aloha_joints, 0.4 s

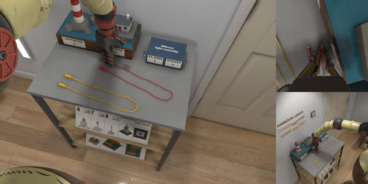R joints -26 60 29 53 0 38 -67, 672 313 21, 0 0 -100, 100 4 0, 11. Torso joints 419. Base. Camera 196 -127 789, 45 26 -85, 55 -83 3
[-0.451, 1.052, 0.502, 0.923, 0.004, 0.656, -1.163, 0.08, 0.419, 0.000, 0.000, 0.000]

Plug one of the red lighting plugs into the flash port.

[-0.451, 1.000, 0.507, 0.958, 0.004, 0.668, -1.163, 0.00, 0.419, 0.000, 0.000, 0.000]
